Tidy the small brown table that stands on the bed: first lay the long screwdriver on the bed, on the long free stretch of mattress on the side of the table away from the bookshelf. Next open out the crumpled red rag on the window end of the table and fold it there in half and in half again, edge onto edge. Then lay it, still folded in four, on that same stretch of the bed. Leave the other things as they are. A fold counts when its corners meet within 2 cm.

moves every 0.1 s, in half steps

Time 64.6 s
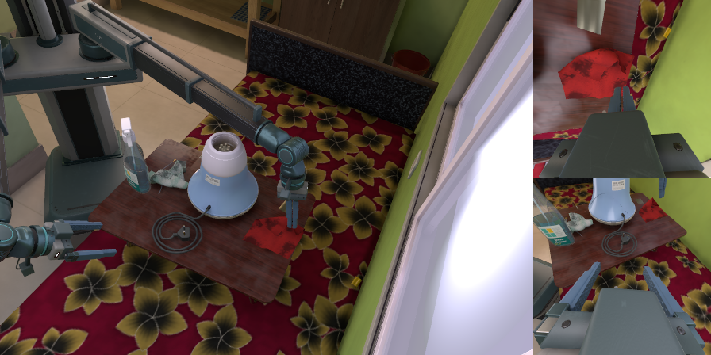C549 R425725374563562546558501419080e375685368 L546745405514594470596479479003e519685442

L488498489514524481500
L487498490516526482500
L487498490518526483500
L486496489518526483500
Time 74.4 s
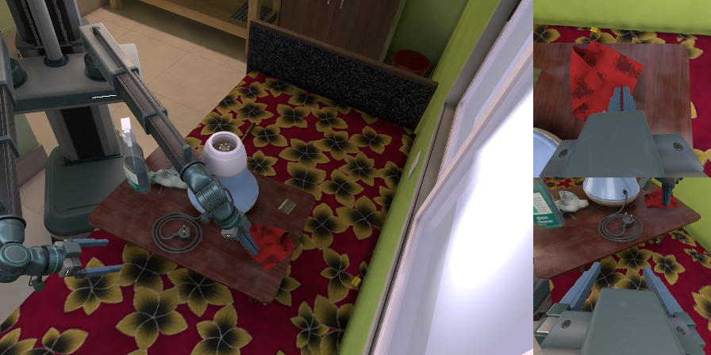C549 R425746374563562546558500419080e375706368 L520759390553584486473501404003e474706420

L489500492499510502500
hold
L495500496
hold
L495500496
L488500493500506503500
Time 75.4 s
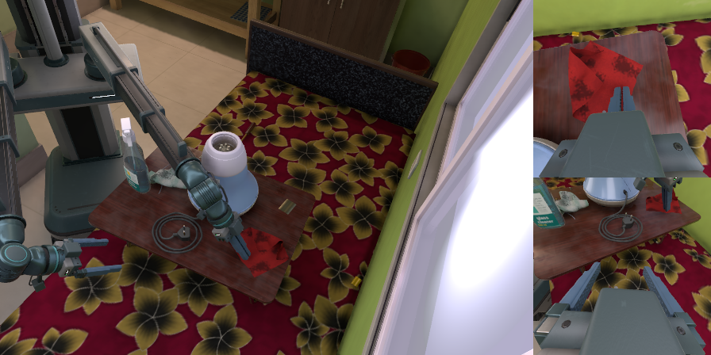C549 R425745374563562546558500419080e375706368 L513759385548584475454500411003e470706422

L456502472500532503500
L456504472499532504500
L456504472501532506500
L456502472500532503500
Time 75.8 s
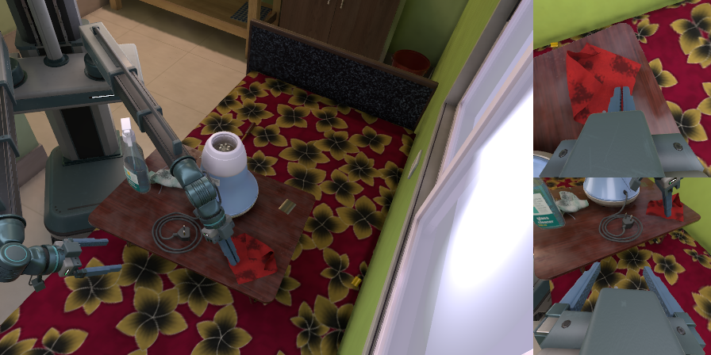C549 R425745374563562546558500419080e375706368 L505759380541584465434500425003e467706423

L456502472500532503500
L464502475500526503500
L472502481500518503500
L481502488500510503500
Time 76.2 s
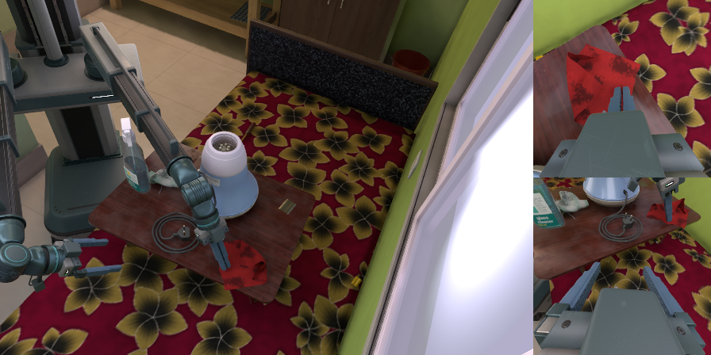C549 R425745374563562546558500419080e375706368 L499759376535584459423500436003e465706423

hold
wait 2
L495500496
R500488500e499490502 L495492496e502490494
R500472500e499474502 L495476496e502474494
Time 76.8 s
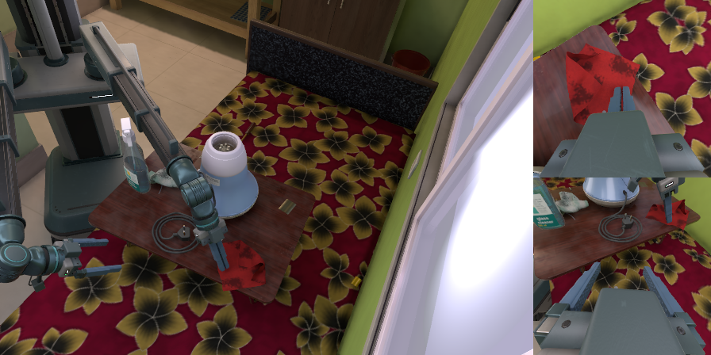C549 R425745373563562546558501419080e375706368 L499759375534585459423500437003e464706423

R499454502e497462500 L497456498e501462498
R498444503e497454500 L496444502e499454502
R498446503e500454500 L498446503e500454500
R499458502e500462500 L499458502e502462497
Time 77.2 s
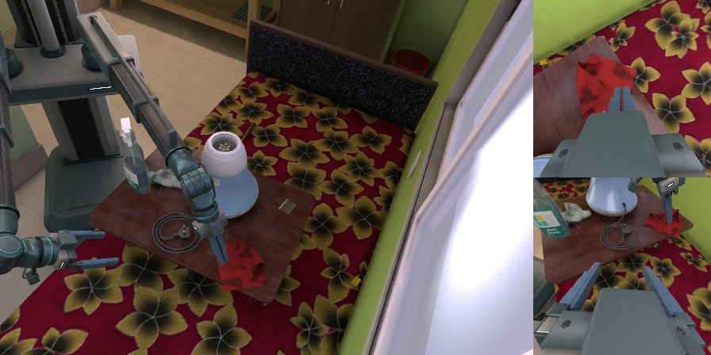C549 R425735374563562546558501419080e374696368 L498749375534585459423500437003e464696423

R499476502e500480500 L499476502e502480497
hold
hold
L516504505505494506519
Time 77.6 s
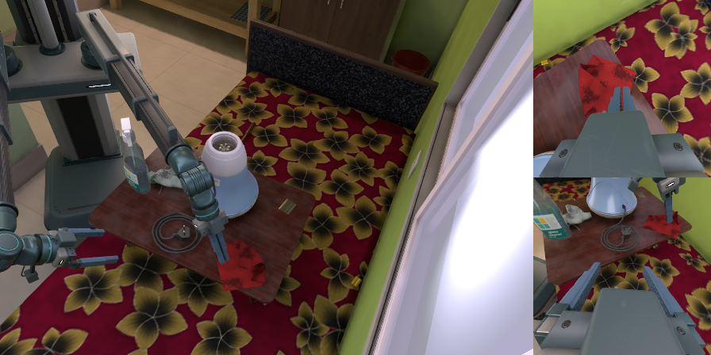C549 R425733374563562546558501419080e374694368 L499748375533585459423499436003e464694423

L534512508510486510500
L543514510512484511500
L542512511512484511500
L543510513513482510500
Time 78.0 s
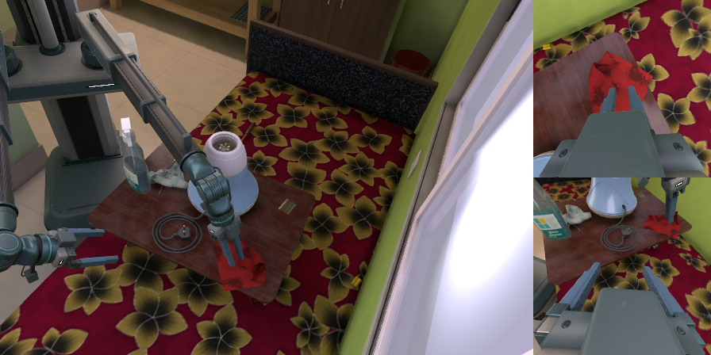C549 R425733374563562546558501419080e374694368 L508751378529591471431499427022e474694418

L540508510513484510500
L524502505508490506500
L508498503
R499494502
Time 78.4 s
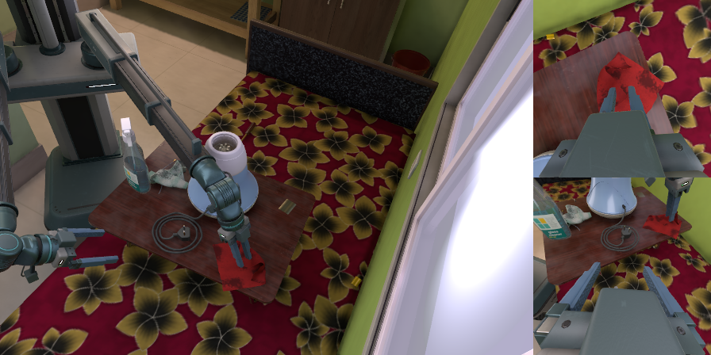C549 R425733374563562546558501419080e374694368 L512753379527593477436500423022e481694414

hold
L498494503
L491494508
L485494514498498499500
L487494510
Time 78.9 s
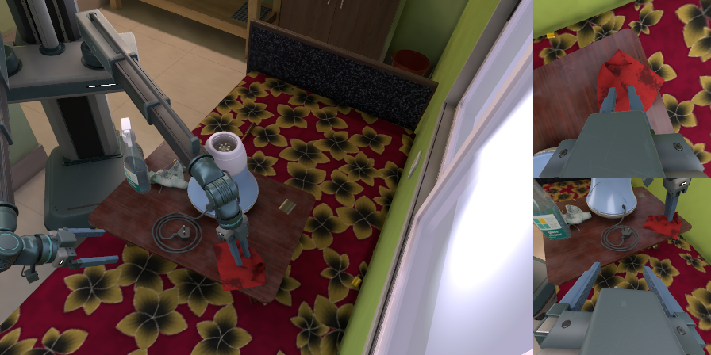C549 R425733374563562546558501419080e374694368 L511753380528593477436500423022e479694415

hold
hold
R499496502
R499504502e500510500 L499504502e501510498
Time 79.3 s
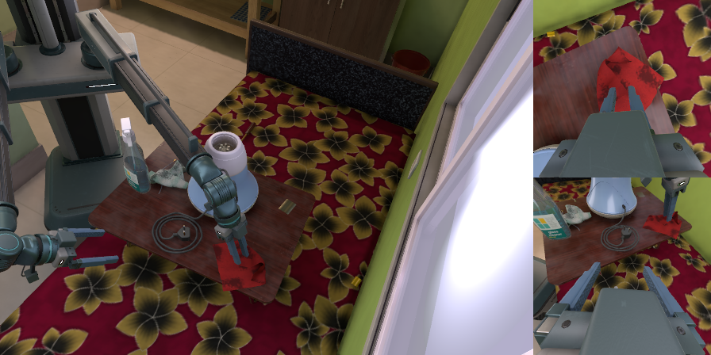C549 R425734374563562546558501419080e374694368 L510753380528593477437500423022e479694416

R499518502e500524500 L499518502e501524498
R499526502e498530499 L499526502e501530498
R499518502e498524499 L499520502e501524498
R499504502
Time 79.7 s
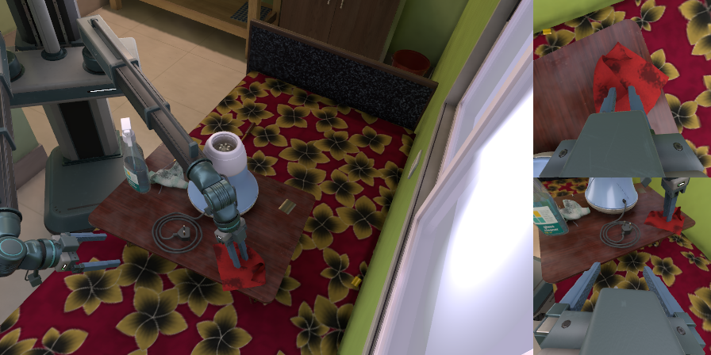C549 R425739374563562546558501419080e375699368 L510758380528593477437500423022e479699416

hold
hold
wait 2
R499496502
R499500502 L497500500
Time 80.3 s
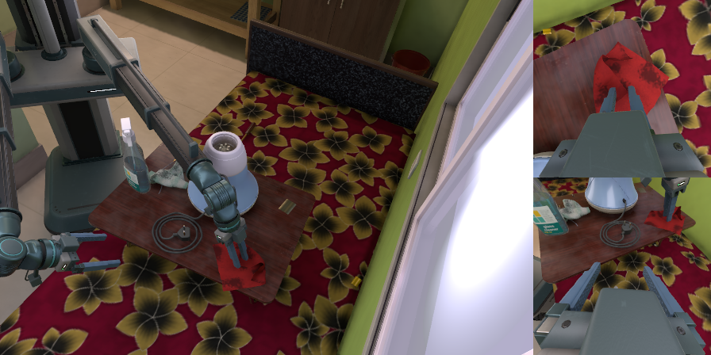C549 R425739374563562546558501419080e375699368 L510758380528593477437500423022e479699416

hold
hold
R497494500
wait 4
R499496502 L499496502
hold
hold
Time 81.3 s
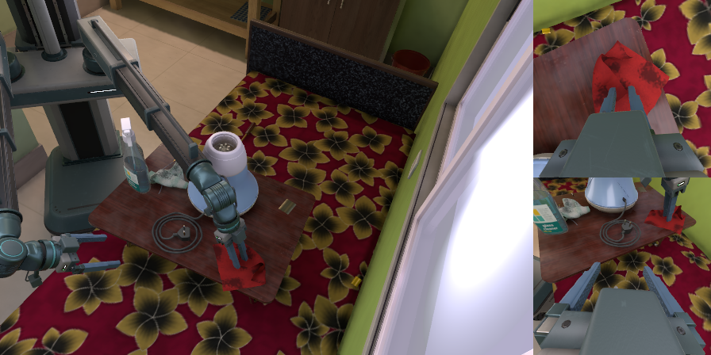C549 R425740374563562546558501419080e374700368 L510759380528593477437500423022e479700416

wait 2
L500496500
R499496502
L499496502
hold
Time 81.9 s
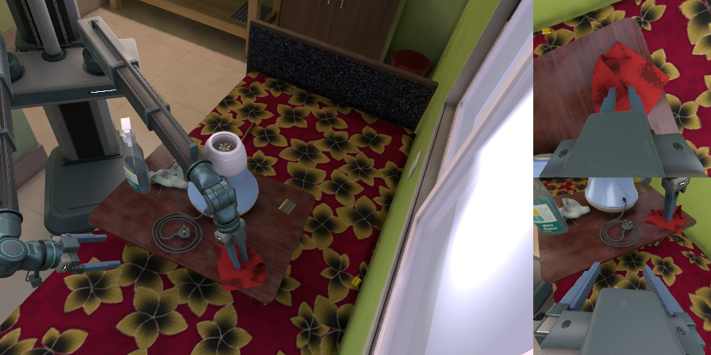C549 R425740374563562546558501419080e375700368 L510759380528593477437500423022e479700416

hold
hold
hold
L499496502
hold
hold
hold
R499496502
hold
L499496502
hold
hold
R497496500
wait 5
R499496502 L499498502
hold
hold
hold
L499498502500500500490
L499498502500500500490
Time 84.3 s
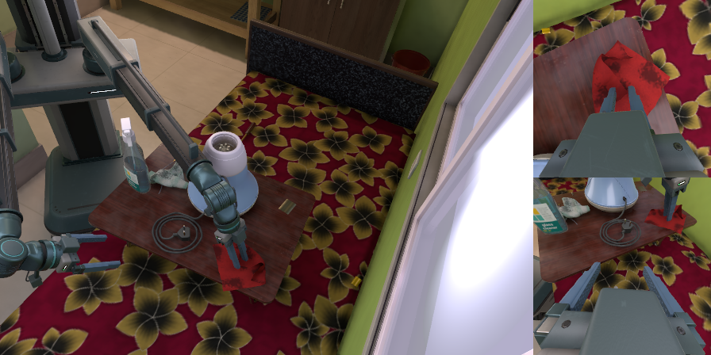C549 R425740374563563546558501419080e375700368 L510759380528593477437500423022e479700416

L499498502500500500490
L499498502500500500491
L499498502500500500494
L499498502500500500494
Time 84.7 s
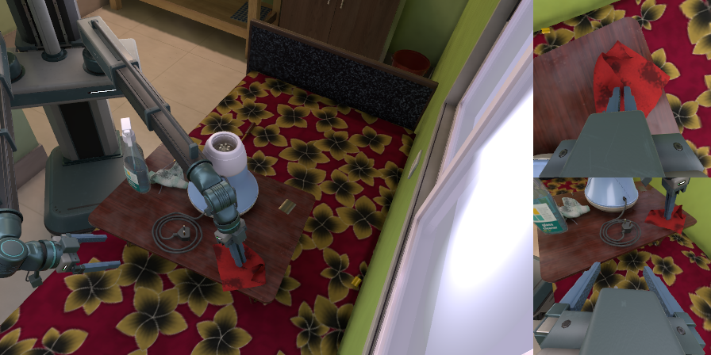C549 R425740374563563546558501419080e375700368 L510759380528593477437500423003e479700416

hold
L499498502500500500495
hold
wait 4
R500490500 L499492502
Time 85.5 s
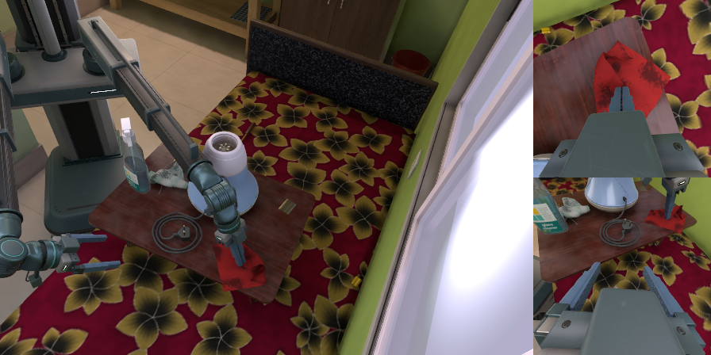C549 R425740374563563546558501419080e375700368 L510759381528593477437500423001e479700416

R500478500e500486497 L499480502e501486498
R499466502e498472499 L499466502e501472498
R498466503e500472500 L497464500e501472498
R499478502e500484500 L497478500e501484498
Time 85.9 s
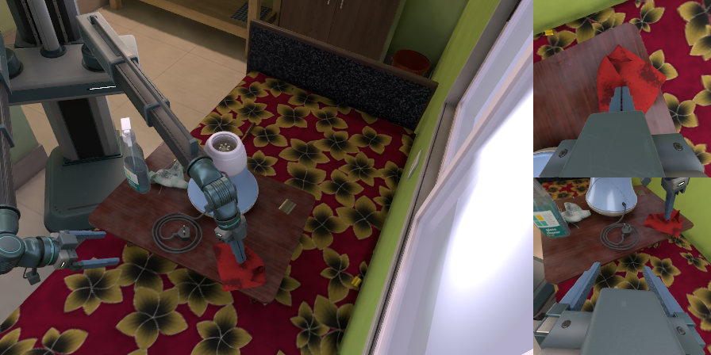C549 R425735374563562546558501419080e375696368 L510755381528593477437500423001e479696416

hold
L500496500
hold
hold
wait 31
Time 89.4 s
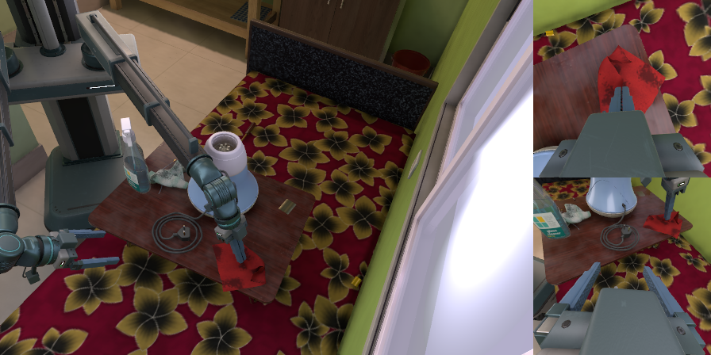C549 R425735374563562546558501419080e375695368 L510754380528593477437500423001e479695416

R497490500 L499490502
R497478500e498484499 L499478502e500484500
R499462502e498468499 L499462502e500468500
R498454503e500458500 L499452502e500458500
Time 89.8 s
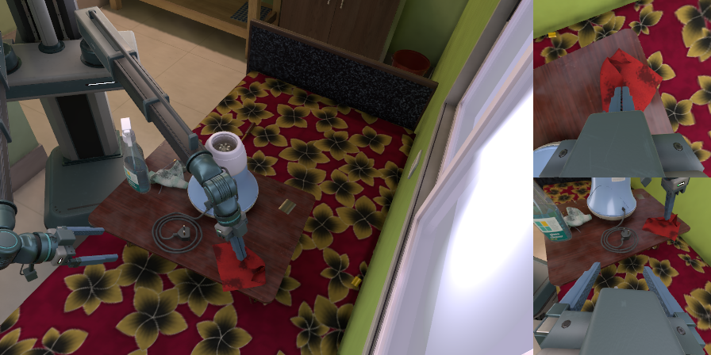C549 R425730373563562546558501419080e375692368 L510749380528593477437500423001e479692416

R498456503e500460500 L499454502e500460500
R499466502e498472499 L499466502e500472500
hold
hold
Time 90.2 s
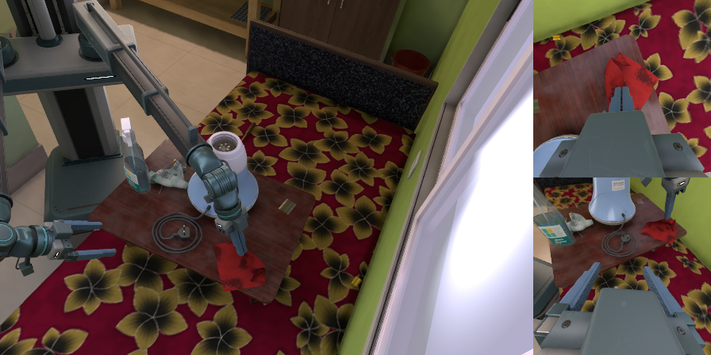C549 R425725374563562546558501419080e375685368 L510744380528593477437500423001e479685416

hold
hold
hold
L512498521511496498500
L524502541524490495500
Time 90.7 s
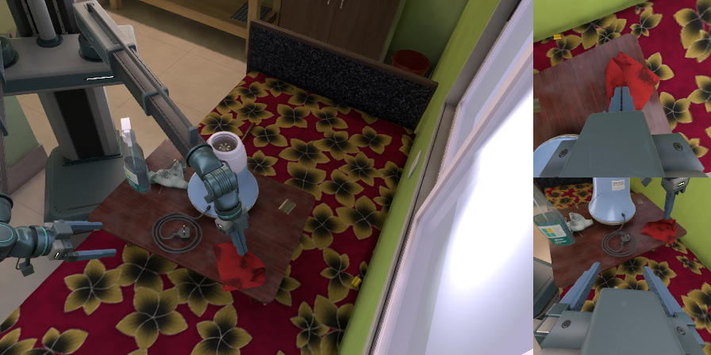C549 R425725374563562546558501419080e375686368 L511745382528594481438503422001e479686415

L531500546528488496500
L529496547529488495500
L531492549529488495500
L527488543526488495500
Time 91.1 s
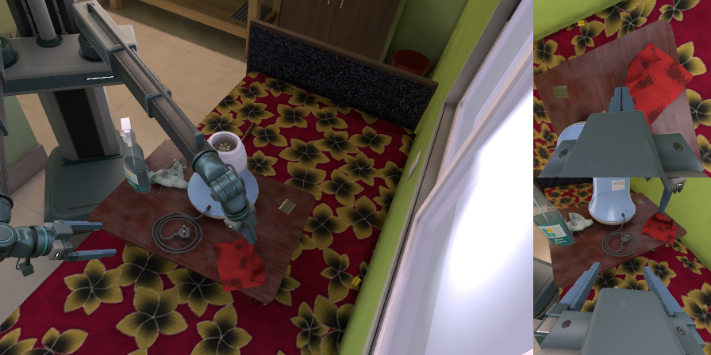C549 R425725374563562546558501419080e375686368 L518745392532595503445522419001e484686411

L517490528518492496500
L504492511507498498500
hold
hold
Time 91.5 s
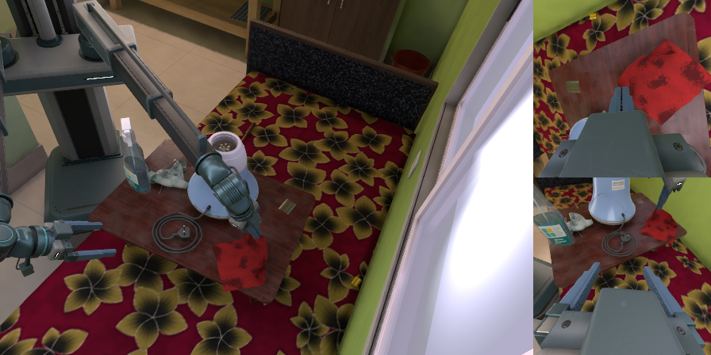C549 R425725374563562546558501419080e375686368 L520745396533594512448529419001e485686409

hold
hold
hold
hold
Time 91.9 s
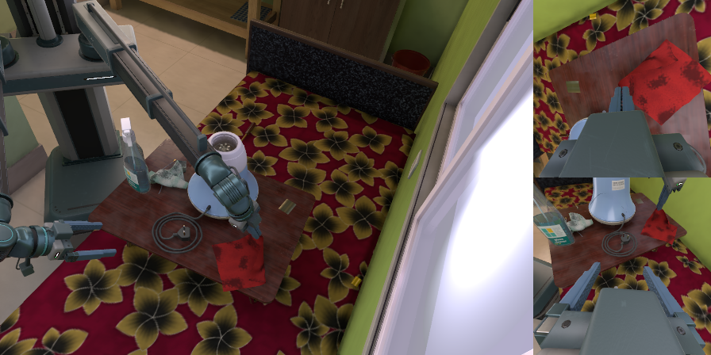C549 R425725374563562546558501419080e375686368 L520745396533594512448529420001e485686409

hold
hold
R497500500 L499498502
R497510500e498516499 L499510502e500516497
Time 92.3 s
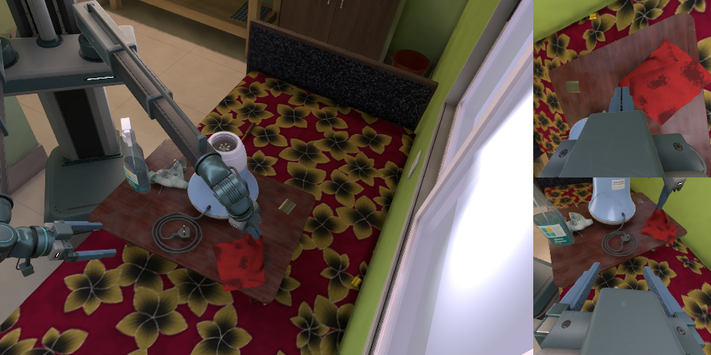C549 R425726374563562546558501419080e375686368 L520745396534593512448529420001e485686409

R499520502e498526499 L497522500e500526497
R499522502e500528500 L497522500e500528497
R499510502e500516500 L499510502e500516497
hold
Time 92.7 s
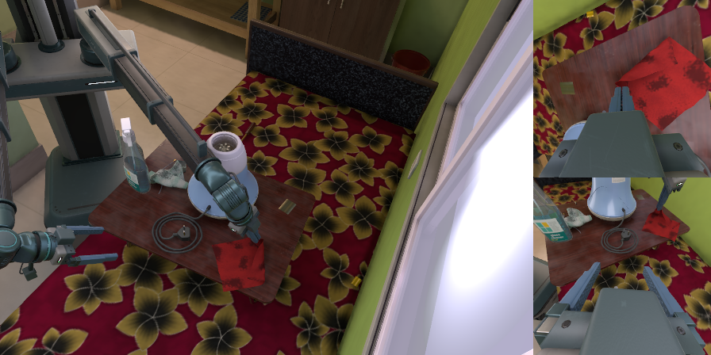C549 R425730374563562546558501419080e375691368 L520750396534593512448529420001e485691409

hold
hold
hold
L508488519506494495500
L517482538514490488500
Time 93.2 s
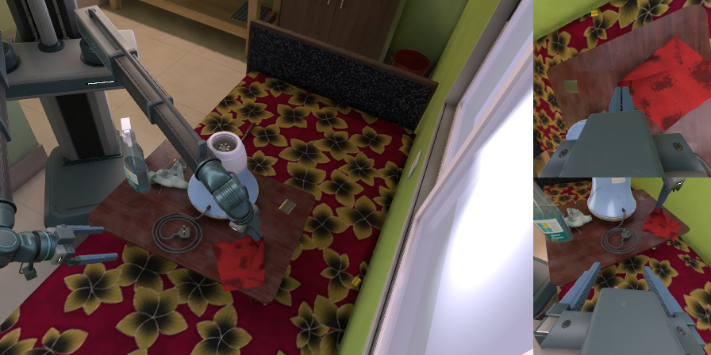C549 R425730374563562546558501419080e375691368 L522749398536592516451533419001e485691409

L519476544518488486500
L516476542517488488500
L511482526510494493500
hold
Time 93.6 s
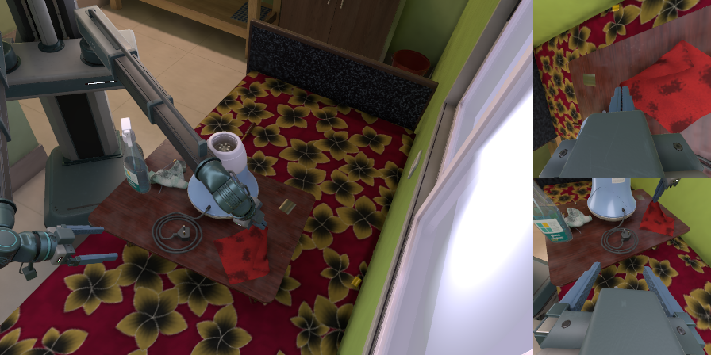C549 R425730374563562546558501419080e375691368 L525746405540587527458544420001e485691409

L499494502501500498500
L499494502
hold
R499502502e500506500 L499500502e500506497
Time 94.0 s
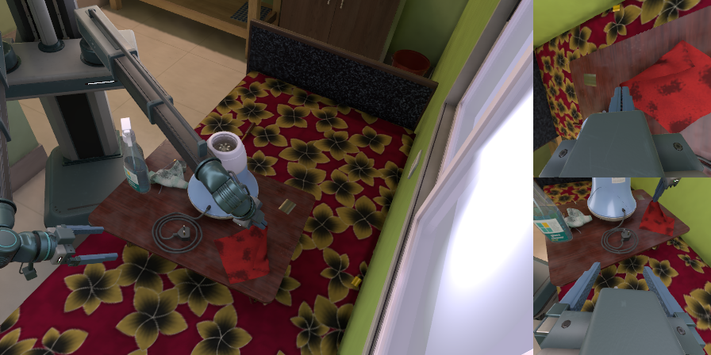C549 R425730374563562546558501419080e375691368 L525746405541587527459544420001e485691409

R499514502e500520500 L499514502e500520497
R499530502e500534500 L497530500e501534498
R497536500e498542499 L499536502e501542498
R497534500e498538499 L499532502e501538498
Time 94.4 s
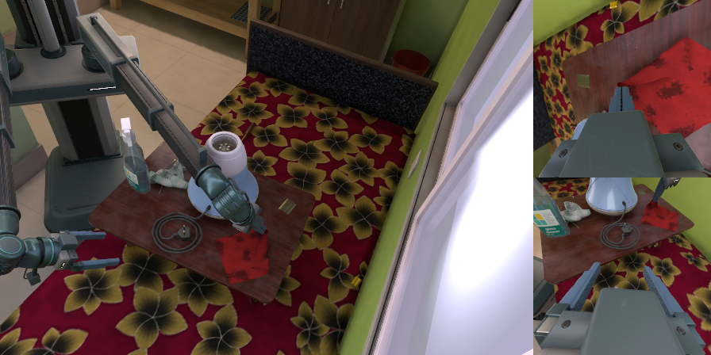C549 R425738374563562546558501419080e375697368 L525753405541587527459544420001e485697409

R499520502e498526499 L499520502e502526497
hold
R499494502
hold
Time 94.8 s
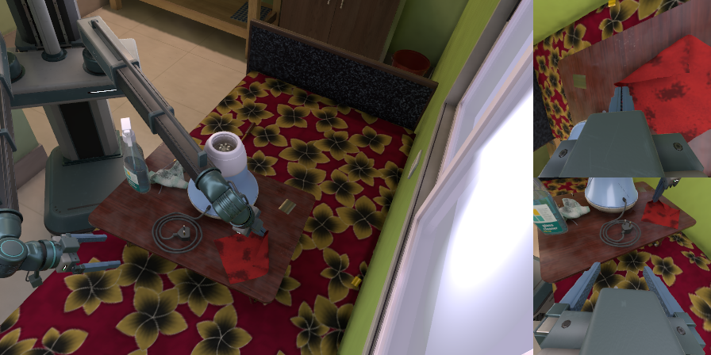C549 R425740374563562546558501419080e375700368 L525755405541587527459544420001e485700409

hold
L503488512504494495500
L509482524509490492500
L508478529510490490500
L508478526509492492500
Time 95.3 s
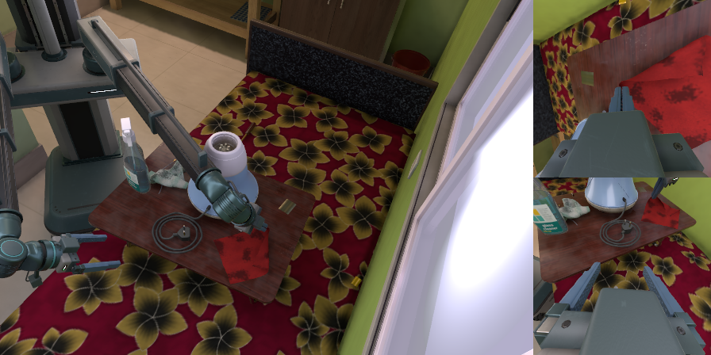C549 R425740374563562546558501419080e375700368 L526753409543584534465550421001e485700409

L504484518506494495500
hold
hold
hold
R499496502
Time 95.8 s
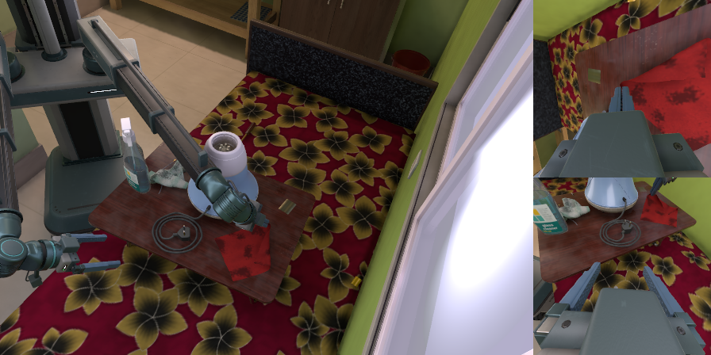C549 R425740374563563546558501419080e375700368 L527752411544582537468553421001e485700409

R499504502e498512499 L500504500e500512497
R499516502e498524499 L500516500e500524497
R497522500e498526499 L497522500e500526497
R497512500e498518499 L497512500e498518499
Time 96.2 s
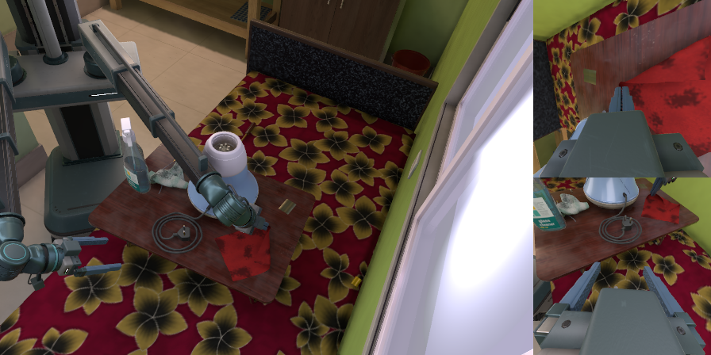C549 R425744374563562546558501419080e375704368 L527756411544582537468553421001e485704409

hold
L499492502
hold
L499494502
hold
R499496502 L499496502
R499498502 L499498502
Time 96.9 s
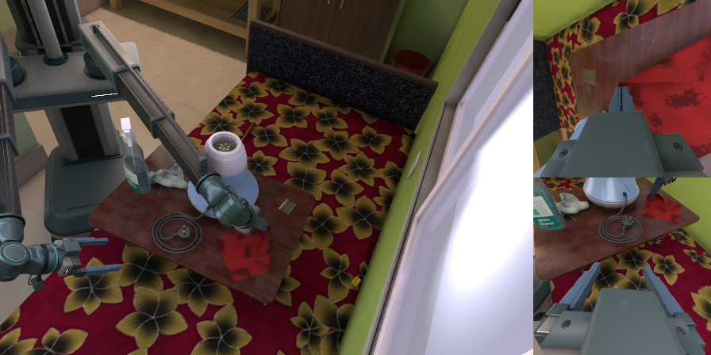C549 R425744374563562546558501419080e374704368 L527756411544582537468553421001e485704409

R499500502 L499500502
hold
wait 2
L499494502500500500517
hold
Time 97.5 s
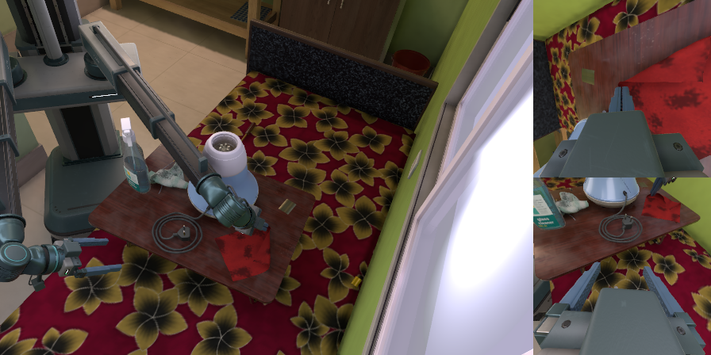C549 R425745374563562546558501419080e374705368 L527757411544582537468553421001e485705409

hold
hold
hold
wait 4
L501488508504500498500
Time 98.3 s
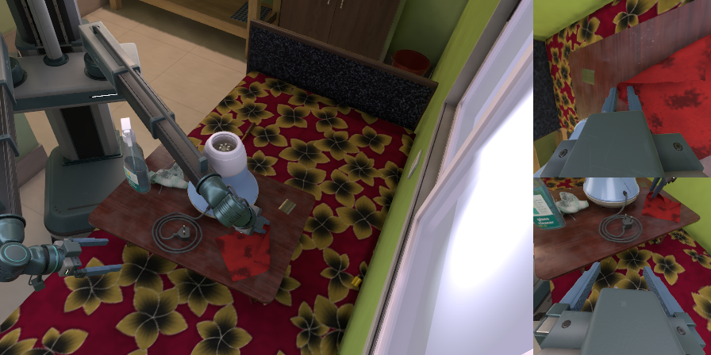C549 R425745374563562546558501419080e374705368 L527757411544582537468553421018e486705409

L504484515508500496500
L504482518509498494500
L504482518509498494500
L502486511
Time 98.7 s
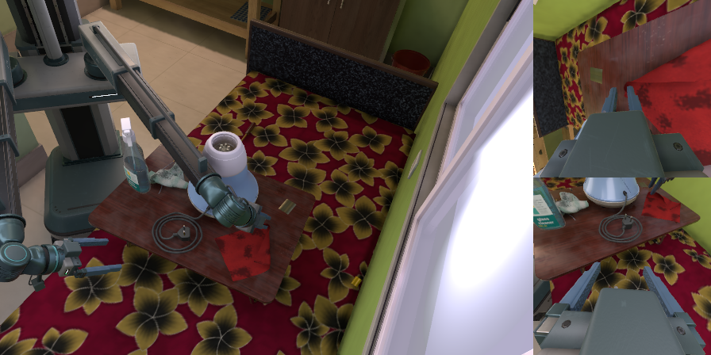C549 R425745374563562546558501419080e374705368 L528754415546578543471559424018e485705409

hold
hold
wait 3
R499502502e501506498 L497502500e501506498
R499510502e501516498 L497510500e501516498
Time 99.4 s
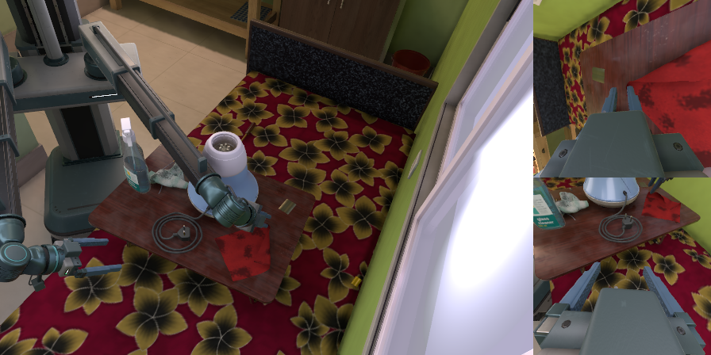C549 R425745374563562546558501419080e374706368 L528755415546577543471559425018e485706409

R500510500e501516498 L499510502e501516498
Re500508497 L499502502e501508498
R499496502 Le501502498
hold
hold
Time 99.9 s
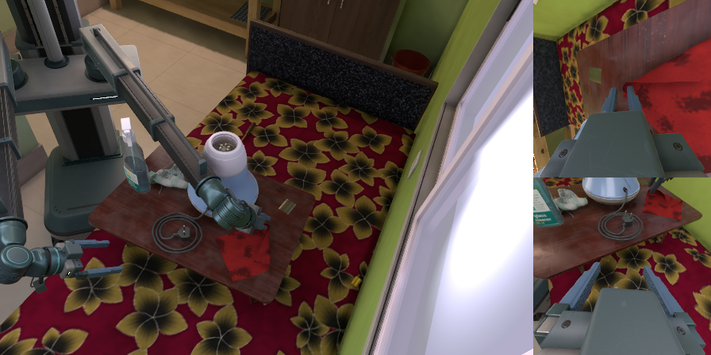C549 R425747374563562546558501419080e375708368 L528757415546577543471559425018e485708409

L504486511505500496500
L510476523512498494500
L511472528516498492500
L509472524513498492500
